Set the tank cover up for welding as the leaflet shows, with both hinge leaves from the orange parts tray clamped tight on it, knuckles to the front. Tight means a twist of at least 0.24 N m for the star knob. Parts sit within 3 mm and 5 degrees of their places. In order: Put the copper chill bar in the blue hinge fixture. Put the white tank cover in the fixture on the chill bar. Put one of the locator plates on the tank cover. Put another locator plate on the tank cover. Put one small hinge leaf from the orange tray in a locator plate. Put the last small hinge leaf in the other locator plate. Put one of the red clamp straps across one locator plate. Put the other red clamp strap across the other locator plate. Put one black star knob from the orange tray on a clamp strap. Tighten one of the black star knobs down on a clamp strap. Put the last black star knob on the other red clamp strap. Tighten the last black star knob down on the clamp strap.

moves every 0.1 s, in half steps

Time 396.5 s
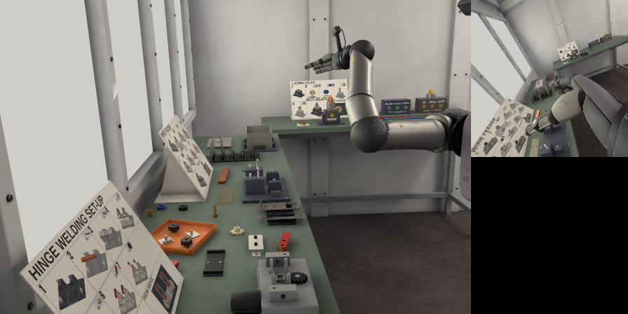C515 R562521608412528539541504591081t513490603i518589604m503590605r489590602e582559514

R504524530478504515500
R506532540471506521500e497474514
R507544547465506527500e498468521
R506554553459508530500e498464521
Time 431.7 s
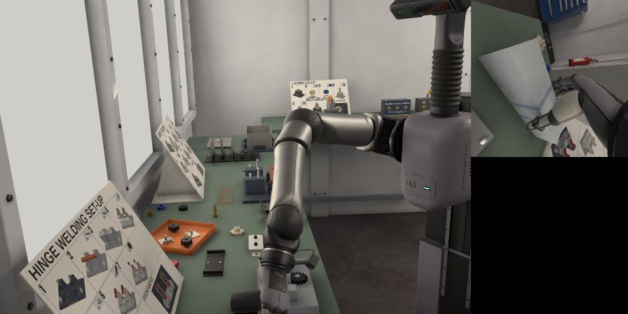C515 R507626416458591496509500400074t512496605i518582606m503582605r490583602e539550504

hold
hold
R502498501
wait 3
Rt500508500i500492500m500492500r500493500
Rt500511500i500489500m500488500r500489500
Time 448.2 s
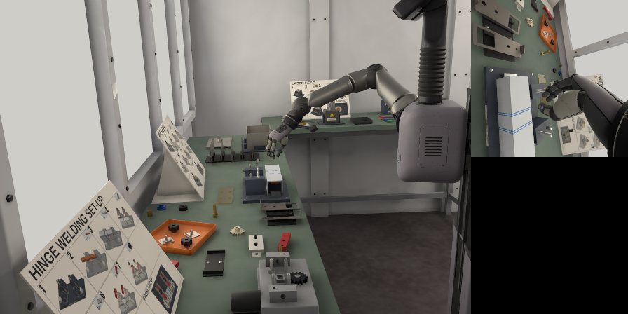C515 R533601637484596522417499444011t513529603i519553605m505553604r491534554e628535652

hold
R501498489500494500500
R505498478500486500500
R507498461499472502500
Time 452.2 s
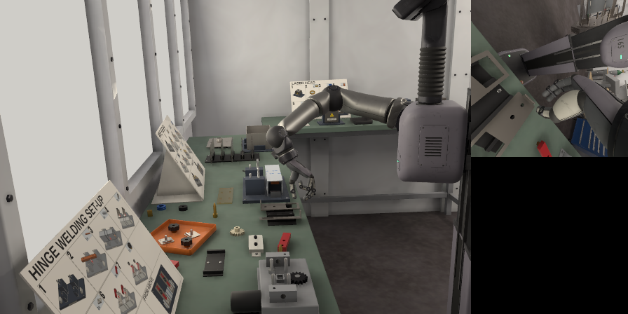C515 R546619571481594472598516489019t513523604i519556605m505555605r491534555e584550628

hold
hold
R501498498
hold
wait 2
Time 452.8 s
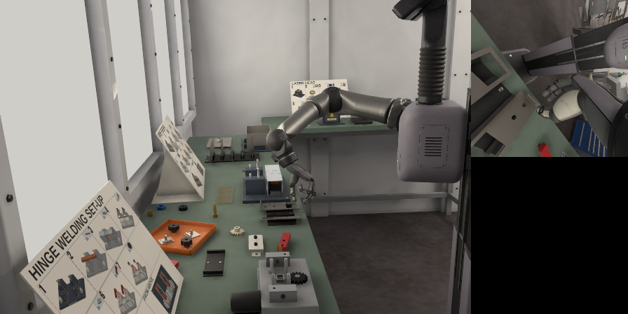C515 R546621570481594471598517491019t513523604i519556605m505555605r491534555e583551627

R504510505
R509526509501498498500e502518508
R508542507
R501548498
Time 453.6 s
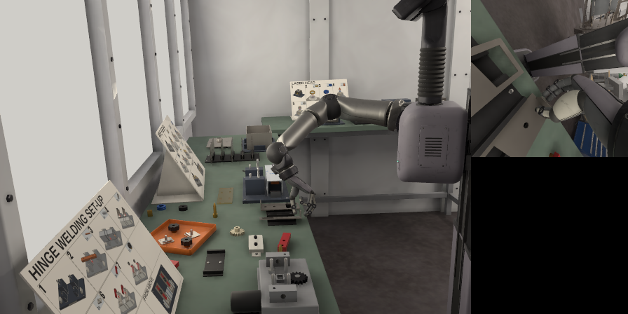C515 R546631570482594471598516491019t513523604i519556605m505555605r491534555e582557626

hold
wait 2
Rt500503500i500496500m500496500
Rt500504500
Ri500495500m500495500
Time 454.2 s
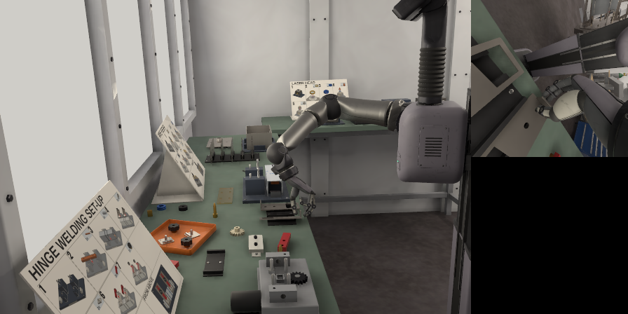C515 R546632571482594471598516491015t513525604i520553605m505553605r491534555e581557626

Rt500503500i500495500m500495500
Rt500503500i500495500m500495500
Rt500503500i500495500m500495500
Rt500503500i500495500m500495500
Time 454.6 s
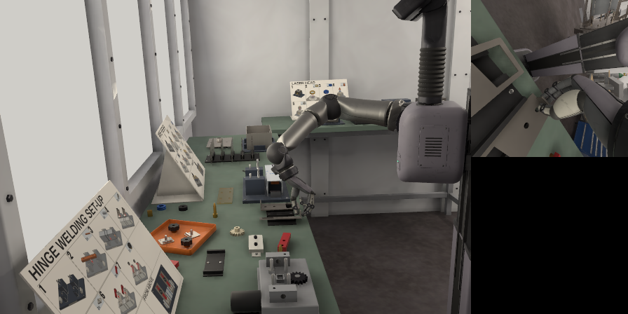C515 R546632571482594471598516491005t513529604i520547605m505547605r491534555e581557626

Rt500503500i500495500m500495500
Rt500503501i500496500
Rt500505498i499497498m499497498
Rt502519492i498491496m499491495r500500498
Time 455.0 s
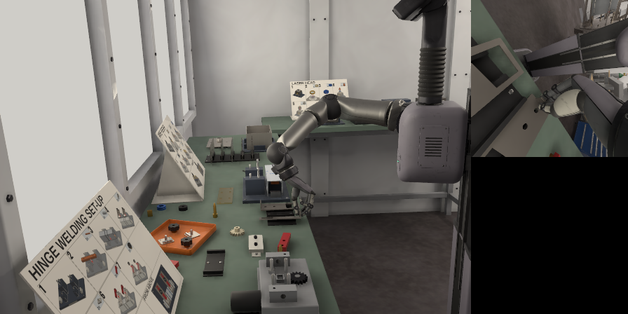C515 R546632571482594471598516491000t513530605i520543606m505544606r491534555e581557626

Rt504531483i496485492m498486491
Rt505533480i496483491m498484489r500500497
R502496496504500500500t505533480i495483491m497483489
R500494496511500501500r500500498
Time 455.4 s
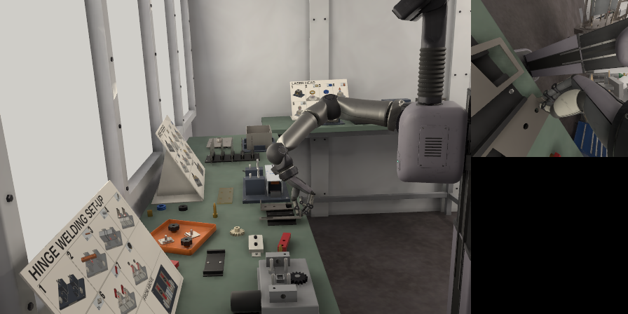C515 R546632570483594472598516492000t513533604i519543605m506543605r491534552e581557626

R499490493521500500500r500500498
R500488491530500500500r500500498
R501486489534500500500
R501486489534500500500r500501498
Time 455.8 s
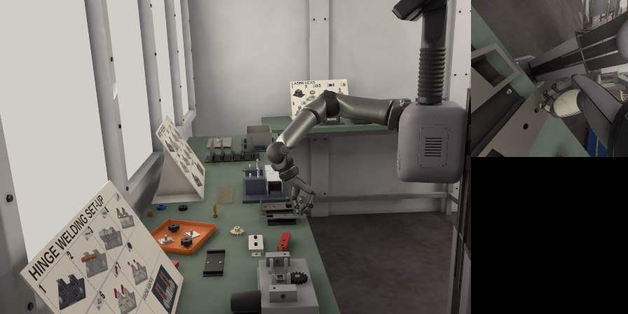C515 R546631570483597484598516494000t513533604i520542605m506543605r491534550e579553620

R500488491530500500500
R501490494522500501500
Rr500501498
hold
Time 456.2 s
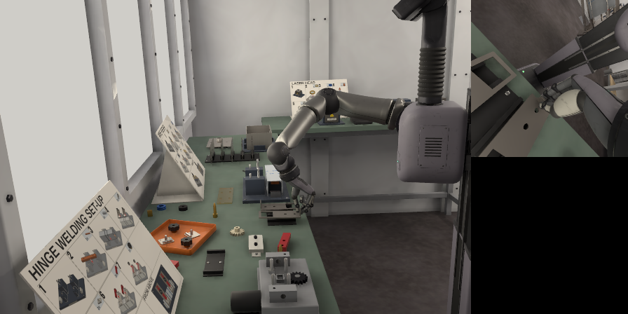C515 R546629569483599500598517497000t513533604i520542605m506543605r491535548e576550614

hold
hold
hold
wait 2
R503498504500500500500
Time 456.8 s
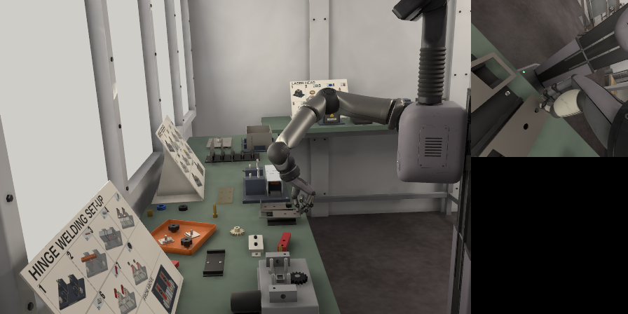C515 R546629569483599501598517497000t513533604i520542605m506543605r491535547e576550614

R504500509499498497500
R504502514
R503506515500498496500
R501510510499498497500
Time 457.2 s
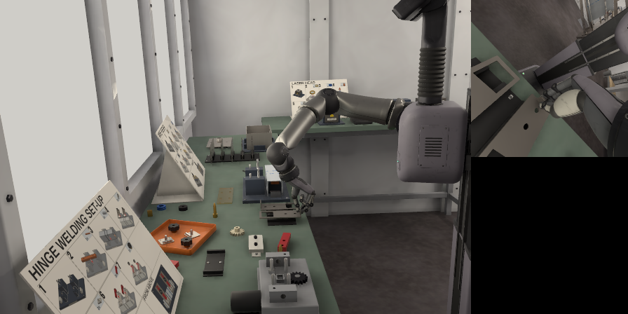C515 R546630571485599500599515497000t513533604i520542605m506543605r491535547e577551615

R503512504
R502508501
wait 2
R501498498
hold
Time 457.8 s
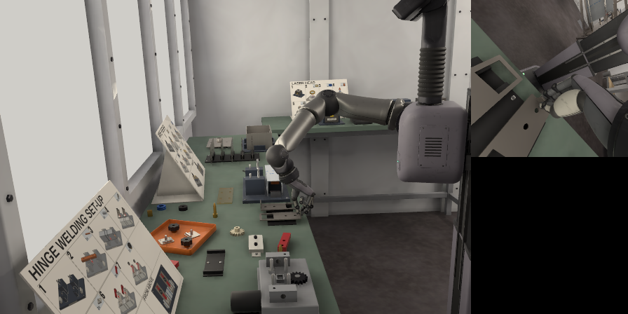C515 R546631572486599500599514498000t513533604i520542605m506543605r491535547e577552615

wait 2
Rt503526487i496487494m498487493r500501500
Rt501509497i499496498m499495498r500501500
Rt500499500i500501500m500501500r500499500
Rt500498500i499503500m500502500r500499500
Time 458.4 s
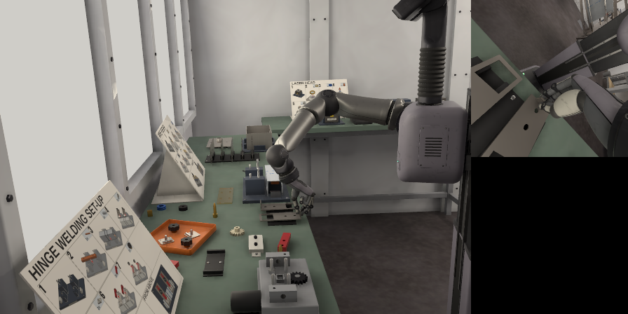C515 R547631572486599500599514498000t513531604i521543605m506543605r491536547e577552615

R501500498t500498499i500503500m500503499
Rt500497500i500504500m500504500
Rt500493500i500508500m500509500r500499504
Rt500495500
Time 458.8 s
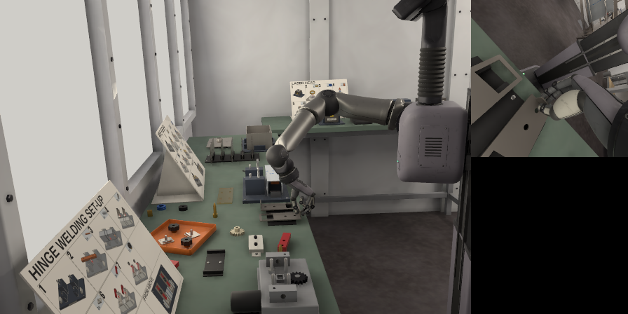C515 R546631572485599500599515498009t513527604i521548605m506549605r491535548e577552615

Rt500498500i499506500r500499505
Rr500500505
R501496498
R501486498
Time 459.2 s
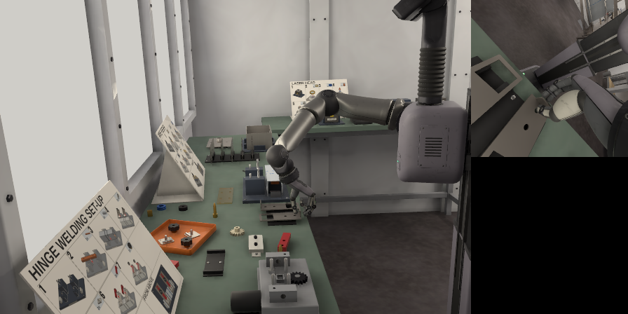C515 R546631572485599500599515498016t513525604i520554605m506554605r491534554e577552615

R501470498e505490507
R503444499498504504500
R503422499495510509500
R504408500491518516500
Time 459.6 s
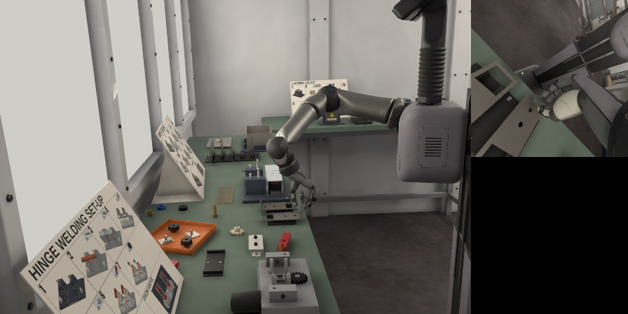C515 R546625572484599499599516497016t513525604i520554605m506554605r491534555e579548618

R505404498489524521500
R505412498488526523500
R505422498487524520500
R503436499488520518500
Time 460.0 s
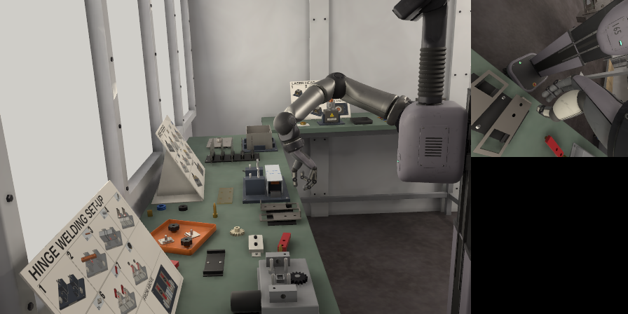C515 R547609572472596496594527482016t513525604i520554605m506554605r491534555e587538625

R503448499490516515500e533482531
R503466499493512508500
hold
hold
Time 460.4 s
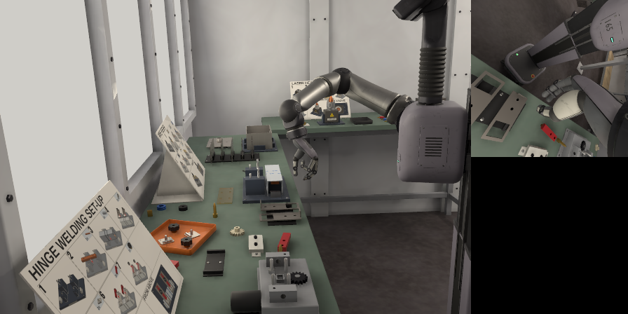C515 R547601572464593494590533471016t513525604i520554605m506554605r491534555e591536629

R499498497500500500500
hold
hold
R501500498 B504507500
B510518501
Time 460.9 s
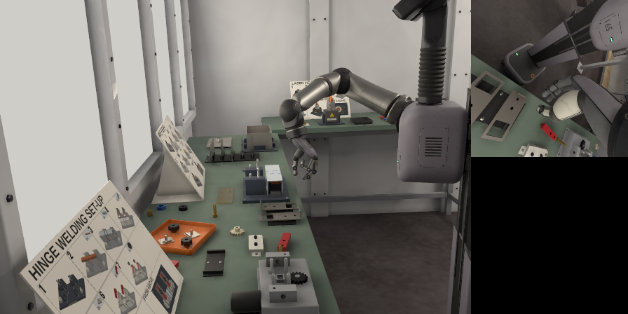C515 R546600572463593493590533471016t513525604i520554605m506554605r491534555e590536629

B517531501
B522541501
B526547501
B528550501
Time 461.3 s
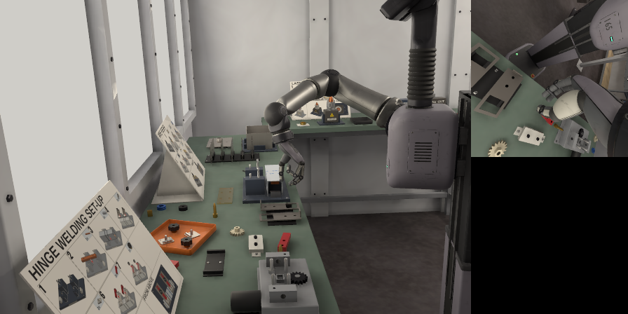C515 R532601557464593493590533471016t513525604i520554605m506554605r491534555e576536615

B527551501
B525547501
B522540501
B517530501
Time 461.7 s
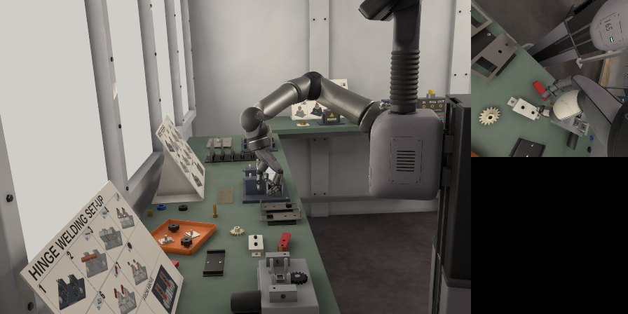C515 R515601540464593494590533472016t513525604i520554605m506554605r491534555e560536598

B510518501
hold
hold
hold
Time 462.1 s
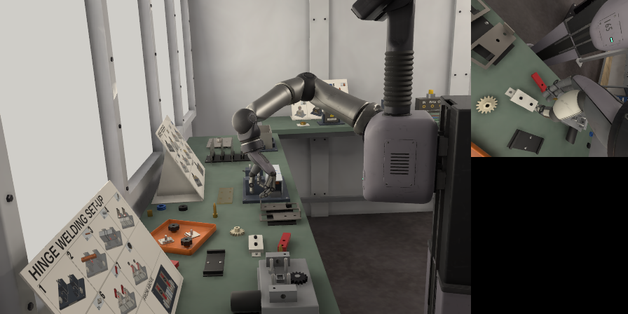C515 R512601537464593493590533472016t513525604i520554605m506554605r491534555e556535595

hold
hold
hold
hold
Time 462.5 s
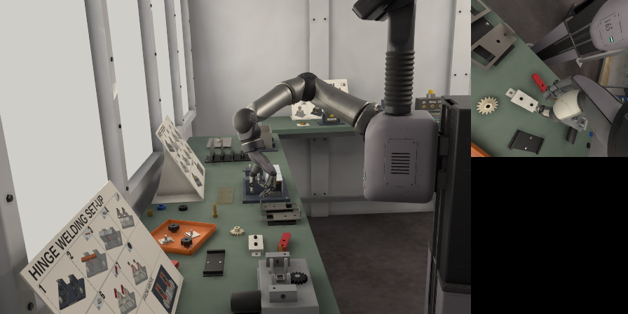C515 R512601537464593493590533472016t513525604i520554605m506554605r491534555e556536595

hold
R507498508498506499500t500493500i500507500m500507500
R515498519496514495500t500485500i500515500m500515500
R524498536493526492500t500477500i500522500m500522500
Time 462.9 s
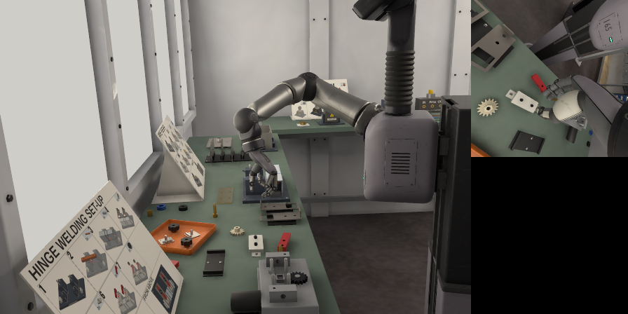C515 R513601539464593493589532468029t513519604i520560605m506560605r491534555e557536596

R532498547491534488500i500517500
R532500549489540487500t500489500
R530498546489542487500
R526498541490542485500
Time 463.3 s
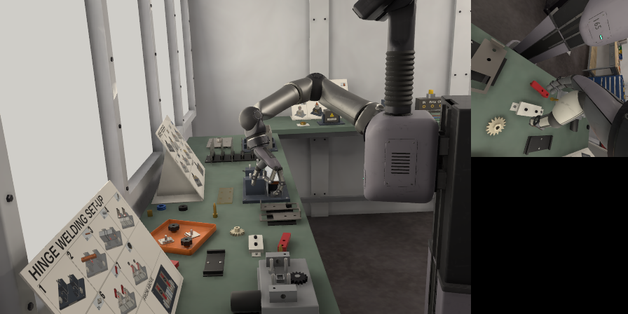C515 R518601547470595495582523447063t513501604i520577605m506577605r491534555e565537605

R525498538491542486500
R525500538491542486500
R525500538493544487500
R525498538493544487500
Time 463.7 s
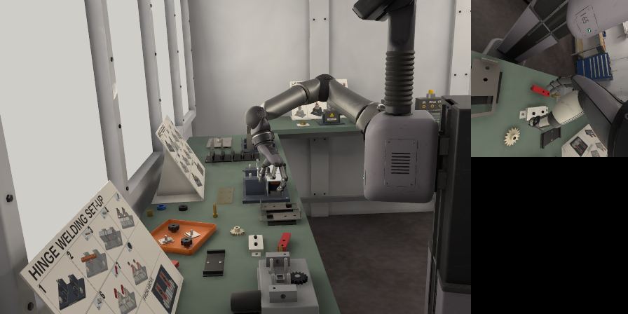C515 R523601555476597497567514427064t513501604i520577605m506577605r491534555e574539612

R526498537493544487500
R526500537494542486500
R524504536494542486500
R522514535496542486500
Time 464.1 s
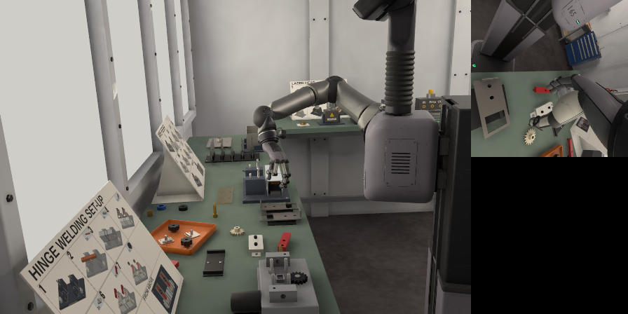C515 R527601561484599498546506411064t513501604i520577605m506577605r491534555e583542617

R520528534497544485500
R520544531497544485500e539534521
R518556530500544484500
R519566528500542484500
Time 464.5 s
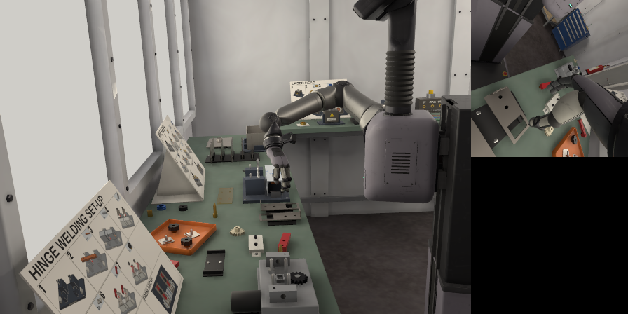C515 R531608568493600499521501402064t513501604i520577605m506577605r491534555e591547621

R515568526501540485500
R511562517501530489500
R506550510
R504530502501506498500
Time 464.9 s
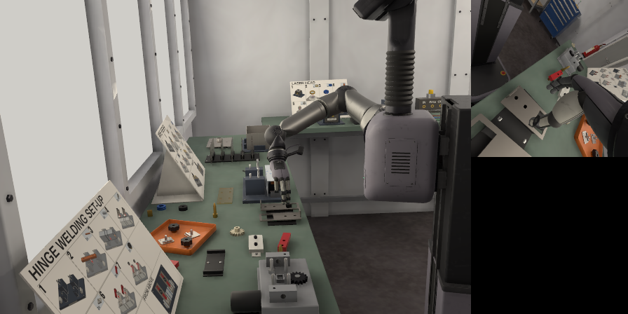C515 R533619572500600500502500400064t513501604i520577605m506577605r491534555e593550622

R502512501500502500500
R501502498
hold
hold
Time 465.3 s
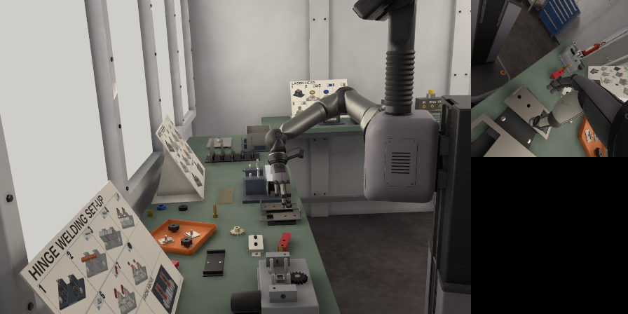C515 R534621572500600500501500400064t513501604i520577605m506577605r491534555e594551623

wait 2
R500510500t500499500i500501500m500502500
R500526500
R500548500i500501500
R500562500
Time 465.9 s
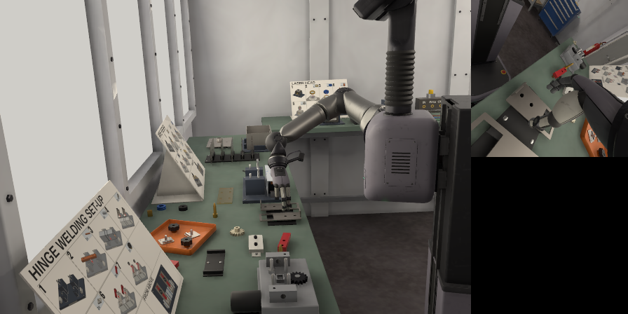C515 R534624572500600500501500400066t513500604i520578605m506579605r491534555e592552622

R501558498
R501544498
R501524498
hold
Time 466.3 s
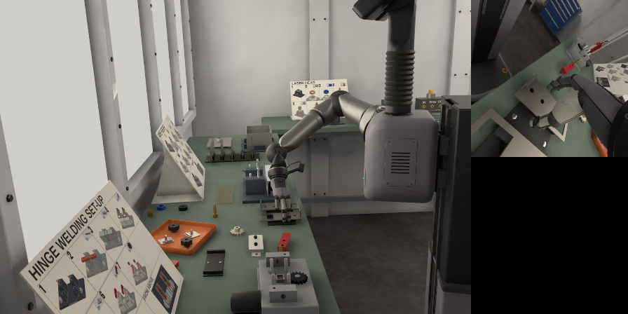C515 R534633572500600500501500400066t513500604i520578605m506579605r491534555e589554622

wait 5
Rt500502500i500499500m500499500
R500498500t500511501i500495501m499495500r500500499
Rt500504500i500496500m500496500r500500501
Rt500510500i500489500m500489500
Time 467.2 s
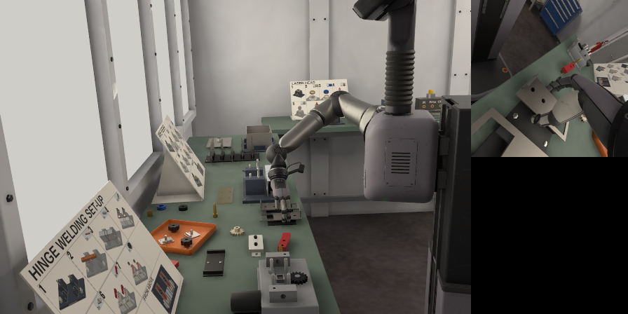C515 R534634572500600500501500400056t513506605i520575606m505575605r491534555e589554622

Rt500508500i500497500m500495500r501500500
Rt501522497i499491500m500490499r500500498
Rt503536491i499485498m499485496
Rt503537490i499482498m499483496r500500498
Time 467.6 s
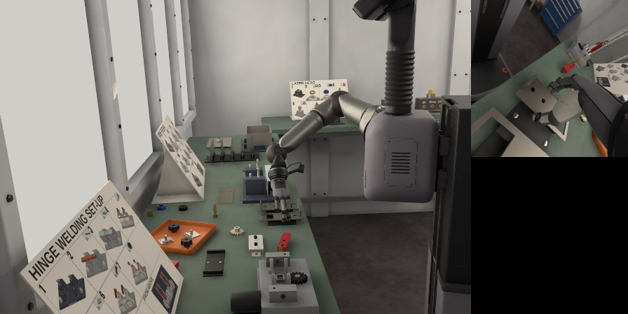C515 R534634572500600500501500400050t513509605i520572606m505572605r491534554e589554622

R499490497t503538489i499479497m499479495r500500498
R500480496i499478497r500500498
R499460497500502500500t503538488r500500498
R500448500500506500500r500500498
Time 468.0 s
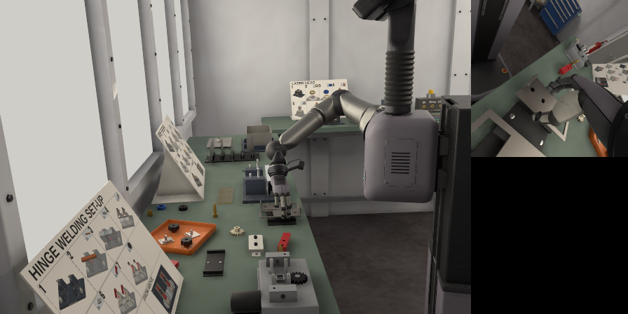C515 R533630572500600500500500400050t513509605i520572606m505572605r491534551e590553622

R499450502499510502500t503537489i498480497m500480495r500500498
R501464503501512503500t502536489m500481495r500500498
R499480502t502533491i498482498m500482496r500501498
R500490500500504500500t502531492i499483498m500484496r500501498
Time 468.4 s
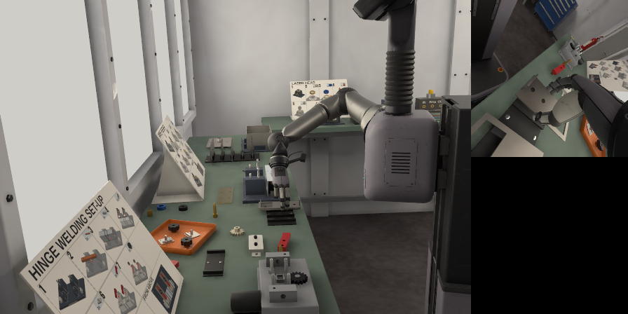C515 R533624573499600500494500400050t513509605i520572605m506572605r491535549e595552623

Rt502530493i499484498m499485497r500501498
R499498497t502529494i499485498
Rt502528494r500501499
hold
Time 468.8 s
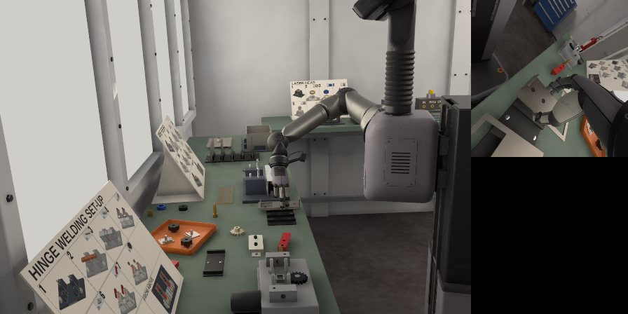C515 R533624573499600500494500400050t513509605i520572605m505572605r491536547e595552623

R499494502502506501500i499486499m500486497
R497486505501512503500t502531493i499484499m500484497
R497476510501522503500t502533492i499483498m500483496e537510507
R497468514502532505500t502534491i499481498m500482496
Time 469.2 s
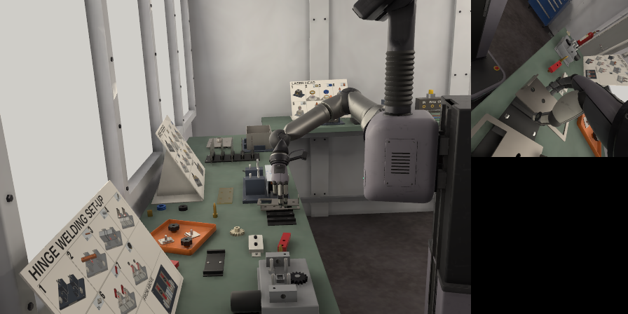C515 R533622574498600501485500401050t513509605i520572605m505572605r491536547e597552623

R497462519502538505500t502535490
R497460519502540505500
R495460518502540505500
R494462519501540507500t503535491
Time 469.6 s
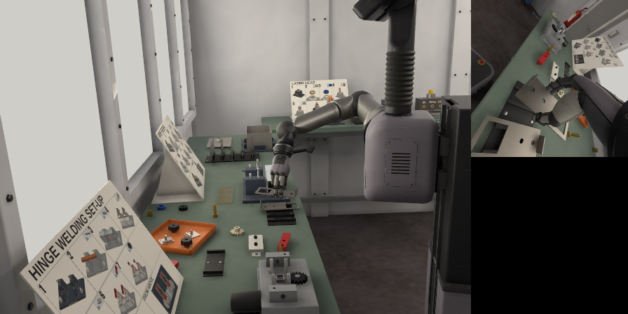C515 R532615578495600503462500408050t512509605i520571605m506572605r491536547e607556624

R494464519499540506500
R495466518499538506500t503534491i498482498
R494472515500530504500t503532492i498483498m499483496
R497480510501522503500t503531493i498484498m499484497
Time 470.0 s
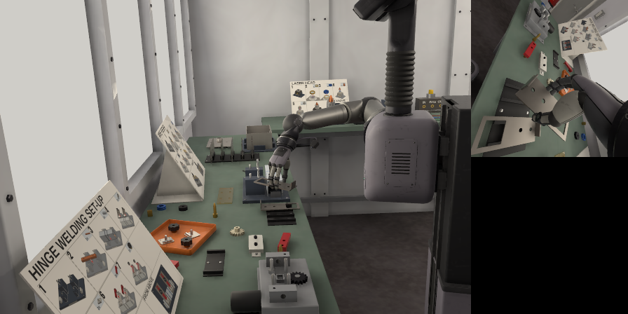C515 R531610581492600503445498417050t512509605i520571605m506572605r491536547e615561624

R497488505
R499494502499506502500
hold
R499498497
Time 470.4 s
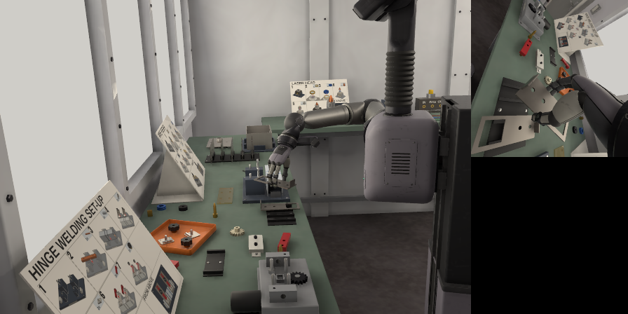C515 R531609582491600503440497420050t513509605i519572605m505572605r491536547e616563624

hold
R499498497t503532492i499483498m500484496
R498494504502508501500
R496490512502516501500
R495484522501528503500t502534491i499482498m499483496
